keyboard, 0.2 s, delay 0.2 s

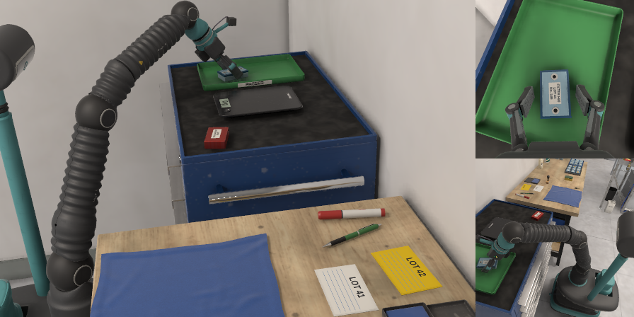R -53 621 1797, 51 82 25, 44 0 -90, 74. Camera 1605, -3 45 89, 100 6 0

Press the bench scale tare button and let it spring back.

> a2 r9 s2
